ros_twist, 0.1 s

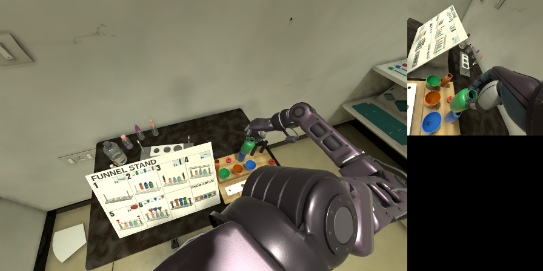R 256 -450 224, 8 11 -99, 90 42 12, 14, tips 13 23 105, 20 50 106, 5 50 105, -8 36 47, -18 35 43. Base. Head -42 52. Camera 104 -54 744, 45 -41 -79, -68 -74 0

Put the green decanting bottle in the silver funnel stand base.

twist: {linear: {x: 0.157, y: 0.184, z: 0.005}, angular: {x: 0.21, y: -0.14, z: 0.08}}
gripper: {position: 0.000}
thumb: {thumb_x: 0.000, thumb_y: 0.000, thumb_z: 0.000}
index: {index_x: 0.000, index_y: 0.000, index_z: 0.000}
middle: {middle_x: 0.000, middle_y: 0.000, middle_z: 0.000}
ring: {ring_x: 0.000, ring_y: 0.000, ring_z: 0.000}
little: {little_x: 0.000, little_y: 0.000, little_z: 0.000}
cmd_vel: {linear: {x: 0.000, y: 0.000}, angular: {z: 0.00}}
head: {pan: 0.00, tilt: 0.00}
